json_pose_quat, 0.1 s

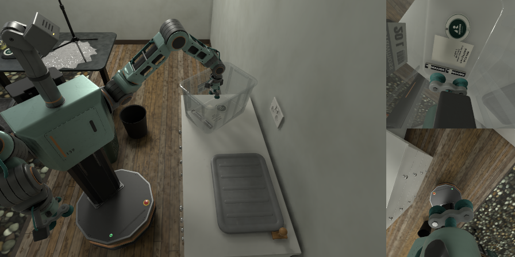R 450 -199 1250, 0 0 -100, 0 -100 0, 40. L 281 708 1015, 0 1 -100, 99 -14 0, 40. Camera 841 -117 1853, -43 50 -76, 74 67 2
{"right": {"position": [0.450, -0.199, 1.250], "rotation": [0.000, 1.000, 0.000, 0.000], "gripper": 0.040}, "left": {"position": [0.281, 0.708, 1.015], "rotation": [0.002, -0.755, -0.655, -0.004], "gripper": 0.040}}

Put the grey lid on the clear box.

{"left": {"position": [0.290, 0.703, 1.066], "rotation": [0.001, -0.742, -0.670, 0.000]}}
